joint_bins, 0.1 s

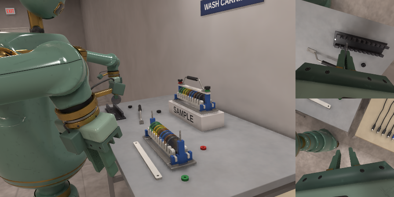R joints 93 92 -83 137 -109 90 136, 328 -317 202, 14 27 -95, 88 -48 0, 26. L joints 84 133 -96 120 115 -87 -142, 132 583 131, -1 1 -100, -43 90 1, 4. Torso joints 357. Base. Camera 466 -705 434, -11 96 -24, 99 9 -8

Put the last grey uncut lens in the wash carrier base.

128 128 128 128 128 128 128 60 123 122 136 136 130 126 144 0 128 128 128 128
